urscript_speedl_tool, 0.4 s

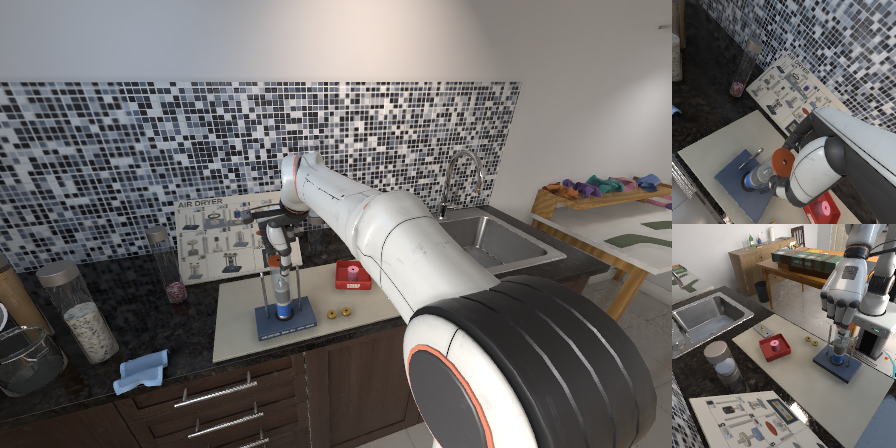R -147 417 587, 0 100 0, -56 0 83, 26, tips 21 34 176, 22 99 178, 9 64 89, -15 61 79, -31 59 72. Camera 618, 0 46 89, 100 0 0

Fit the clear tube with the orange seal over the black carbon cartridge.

speedl(in_tool([0.000, 0.000, 0.025, 0.00, 0.00, 0.00]), a=5)
rq_move(234)
set_thumb([0.000, 0.000, 0.000])
set_index([0.000, 0.000, 0.000])
set_middle([0.000, 0.000, 0.000])
set_ring([0.000, 0.000, 0.000])
set_little([0.000, 0.000, 0.000])
